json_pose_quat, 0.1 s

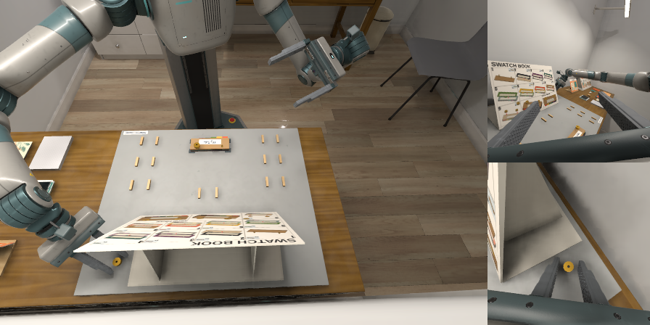R 685 -508 28, 44 23 -87, 47 -88 0, 40. L 512 99 284, 9 -99 -7, -91 -11 39, 128. Base. Camera 925 -255 722, -45 25 -86, 45 89 2
{"right": {"position": [0.685, -0.508, 0.028], "rotation": [0.062, -0.937, -0.234, -0.251], "gripper": 0.040}, "left": {"position": [0.512, 0.099, 0.284], "rotation": [0.551, 0.628, -0.376, 0.400], "gripper": 0.128}, "base": [0.000, 0.000, 0.000]}

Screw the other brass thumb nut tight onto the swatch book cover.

{"right": {"position": [0.686, -0.508, 0.029], "gripper": 0.015}, "left": {"rotation": [0.551, 0.628, -0.376, 0.401]}}
